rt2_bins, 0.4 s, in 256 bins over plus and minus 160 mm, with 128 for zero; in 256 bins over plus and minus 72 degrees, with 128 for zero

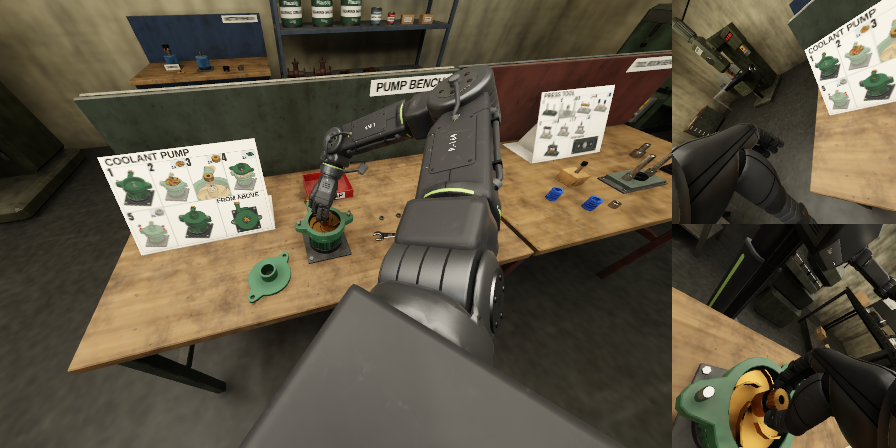R 385 -425 133, 17 6 -98, -30 95 0, 23, tips 13 17 105, 20 53 106, 6 52 106, -8 34 55, -18 33 50. L 559 103 305, 0 0 -100, -100 0 0, 81, tips 13 10 103, 18 -89 104, 3 -90 105, -11 -90 102, -24 -88 86. Base. Head -56 48. Camera 98 -66 599, 38 -56 -74, -83 -56 0

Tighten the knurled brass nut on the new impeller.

0 129 128 128 127 131 103 240 129 138 126 127 122 127 127 127 126 128 128 126 129 128 126 128 128 128 128 128 128 0 128 128 128 128 128 128 128 128 128 128 128 128 128 128 128 128 128 128 128 128
